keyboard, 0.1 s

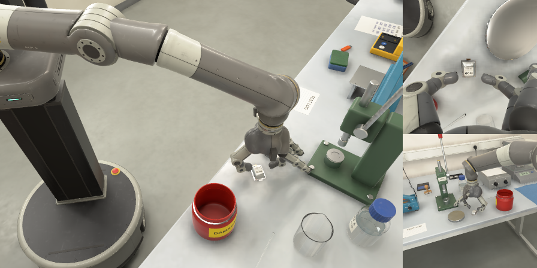R 168 739 515, 1 100 0, 99 -1 12, 47, tips 0 -36 158, 30 124 157, 0 34 160, -30 125 157. Camera 768, 0 75 66, 100 0 0

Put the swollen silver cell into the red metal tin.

> f5
